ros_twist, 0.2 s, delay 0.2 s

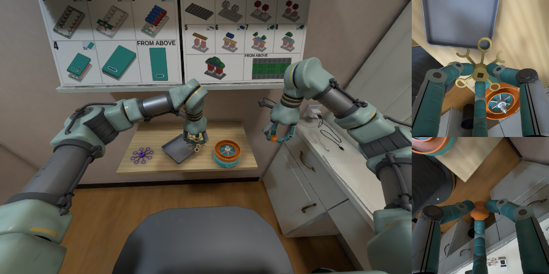R 488 -297 160, -1 0 -100, 22 -98 0, 23, tips 0 -20 145, 16 9 146, -18 9 145. L 536 15 113, 19 -1 -98, 97 -13 19, 23, tips 0 19 146, 17 -10 146, -17 -10 146. Base. Head -3 44. Camera 109 -6 543, 71 -3 -70, -5 -100 0

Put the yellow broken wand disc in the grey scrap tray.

right_twist: {linear: {x: 0.000, y: 0.000, z: 0.000}, angular: {x: 0.00, y: 0.00, z: 0.00}}
right_gripper: {position: 0.008}
right_thumb: {thumb_x: 0.000, thumb_y: 0.000, thumb_z: 0.000}
right_index: {index_x: 0.000, index_y: 0.000, index_z: 0.000}
right_middle: {middle_x: 0.000, middle_y: 0.000, middle_z: 0.000}
left_twist: {linear: {x: 0.035, y: 0.096, z: -0.050}, angular: {x: -0.03, y: -0.08, z: 0.19}}
left_gripper: {position: 0.008}
left_thumb: {thumb_x: 0.000, thumb_y: 0.000, thumb_z: 0.000}
left_index: {index_x: 0.000, index_y: 0.000, index_z: 0.000}
left_middle: {middle_x: 0.000, middle_y: 0.000, middle_z: 0.000}
cmd_vel: {linear: {x: 0.000, y: 0.000}, angular: {z: 0.00}}
head: {pan: 0.00, tilt: 0.00}
